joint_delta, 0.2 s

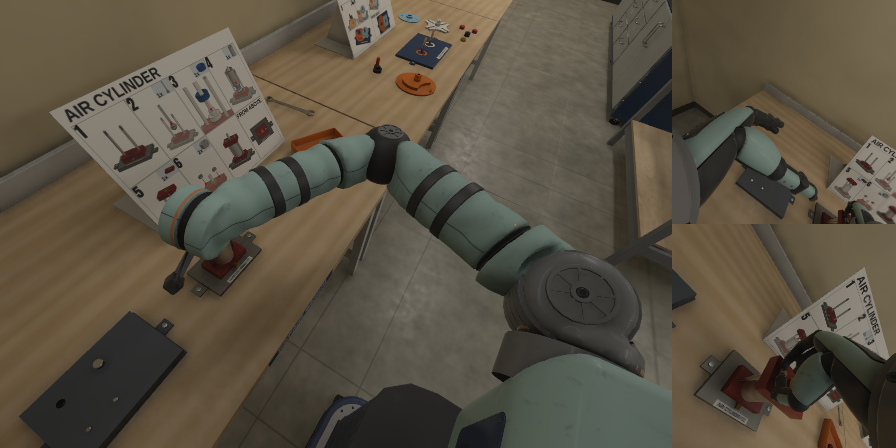R joints 84 46 -66 100 85 -114 107, 572 -131 116, -2 -21 -98, 100 -10 0, 3, tips 11 27 91, 15 49 92, 6 37 55. L joints 75 73 -26 134 -151 105 -65, 482 155 352, 52 -74 -43, -70 -66 28, 81, tips 13 10 103, 18 -89 104, 3 -89 105. Torso joints 231. Base. Camera 255 17 596, 24 -54 -81, -85 -52 10

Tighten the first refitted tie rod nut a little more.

R498503503502496507486497t502500500i500501500m500500501 L501500500500500500500500 B500500500
